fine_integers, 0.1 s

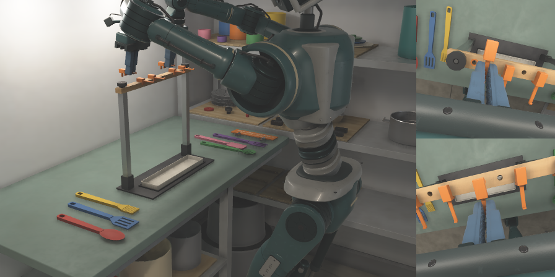R 506 -24 388, 17 0 -99, 2 -100 1, 5. L 536 135 388, 19 0 -98, 2 -100 1, 5. Base. Camera -462 1265 694, 50 -80 -33, -84 -54 0
50574,-2383,38758,31249,373,2635,484,53610,13466,38820,31246,313,2922,484,0,0,0

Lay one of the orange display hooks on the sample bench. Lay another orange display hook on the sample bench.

49319,-2559,39055,31213,374,2824,0,52315,13508,39217,31215,451,3111,0,3,-7,0
